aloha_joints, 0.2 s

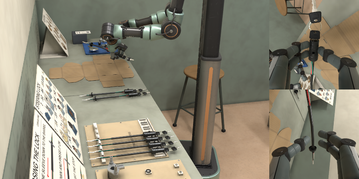R joints 0 0 75 85 -60 -108, 508 -40 198, 47 86 -21, -1 24 97, 16, tips 0 -17 145, 12 16 147, -12 16 147. L joints 3 -3 87 39 -99 -117, 403 67 164, -15 -66 -74, 45 62 -64, 15, tips 0 16 144, 12 -17 146, -12 -17 146. Torso joints 931. Base. Camera 174 1969 804, 7 -91 -41, -100 -8 1
[0.061, -0.045, 1.524, 0.686, -1.729, -2.034, 0.12, 0.000, 0.016, 0.144, 0.012, -0.017, 0.146, -0.012, -0.017, 0.146, 0.000, 0.008, 1.304, 1.491, -1.040, -1.889, 0.13, 0.000, -0.017, 0.145, 0.012, 0.016, 0.147, -0.012, 0.016, 0.147, 0.931, 0.000, 0.000, 0.000]

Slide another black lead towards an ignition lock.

[0.072, -0.049, 1.514, 0.693, -1.740, -2.045, 0.00, 0.000, -0.006, 0.134, 0.012, 0.001, 0.139, -0.012, 0.002, 0.138, -0.001, 0.008, 1.304, 1.492, -1.040, -1.890, 0.13, 0.000, -0.017, 0.145, 0.012, 0.017, 0.147, -0.012, 0.016, 0.147, 0.931, 0.000, 0.000, 0.000]
